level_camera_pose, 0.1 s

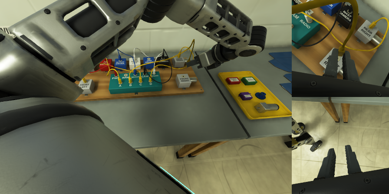R 509 249 -38, -11 95 28, 93 0 37, 21. L 203 302 415, -38 73 56, 82 0 57, 11. Base. Head 35 53. Camera 450, 0 80 60, 100 0 0
R627562240489595528593500537021 L551576354462573556582500557011 B500500500 E500500

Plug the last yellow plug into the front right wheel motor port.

L551584354458568560582500557000
